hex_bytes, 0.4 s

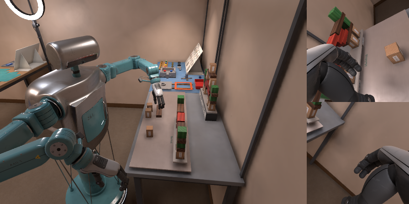R -152 526 359, 1 100 0, 100 -1 -7, 53, tips 15 13 124, 21 81 125, 4 81 125. L 13 579 943, 1 100 0, -41 1 91, 54, tips 15 -12 124, 21 -81 125, 4 -81 125. Base. Camera 729, -1 51 86, 100 3 0

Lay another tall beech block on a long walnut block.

8008008008008008007308008008008008008008008008008DDB5C9E48027FDC5870F800800800800800800800800800800800800
